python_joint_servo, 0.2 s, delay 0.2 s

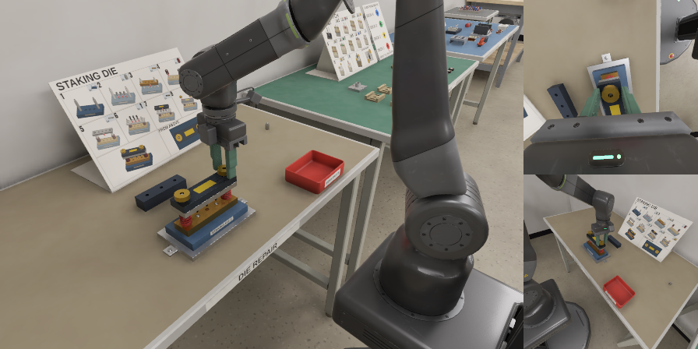R joints -24 27 94 0 60 117, 483 114 126, -1 0 -100, -100 6 1, 39. Torso joints 439. Base. Camera -36 546 544, 57 -61 -54, -73 -68 0
arm.servo_j([-0.411, 0.468, 1.635, 0.002, 1.047, 2.044])
arm.gripper.move(0.039)
torso.move(0.439)
base.move(0.000, 0.000, 0.000)

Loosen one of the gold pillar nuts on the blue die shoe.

arm.servo_j([-0.411, 0.468, 1.636, 0.000, 1.045, 2.592])
